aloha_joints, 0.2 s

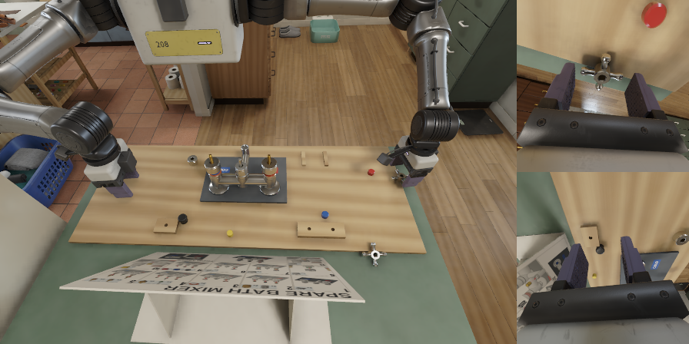R joints 78 32 -86 109 -100 92 -18, 474 -97 1010, 0 0 -100, -100 -8 0, 46. L joints 79 90 -109 94 88 -60 -77, 348 623 895, 0 0 -100, -99 -16 0, 68. Torso joints 387. Base. Camera 816 253 1485, -62 -6 -78, -4 100 -5
[1.384, 1.579, -1.902, 1.632, 1.540, -1.055, -1.349, 0.72, 1.367, 0.558, -1.493, 1.901, -1.746, 1.598, -0.316, 0.48, 0.387, 0.000, 0.000, 0.000]

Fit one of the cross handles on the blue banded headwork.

[1.366, 1.562, -1.912, 1.613, 1.545, -1.026, -1.351, 0.72, 1.367, 0.558, -1.493, 1.901, -1.746, 1.598, -0.316, 0.48, 0.387, 0.000, 0.000, 0.000]
